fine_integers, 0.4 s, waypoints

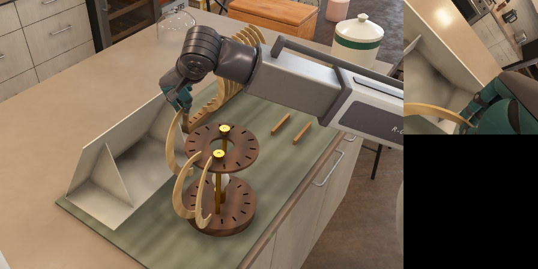R 684 111 1222, -15 -23 -96, 92 -38 -5, 0, tips 14 40 121, 24 54 121, 6 55 123, -8 28 64, -17 31 56. Base. Camera 358 812 1776, 28 -72 -64, -93 -36 -1
68411,11141,122179,24985,16774,-3866,0,1448,3974,12131,2400,5419,12097,577,5458,12277,-777,2848,6359,-1704,3119,5643,0,0,0

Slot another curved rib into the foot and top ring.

67332,16848,121514,27467,12237,-4444,0,1494,4982,11728,2242,4917,11926,546,4896,12019,-785,2848,6275,-1668,3131,5689,5,11,2
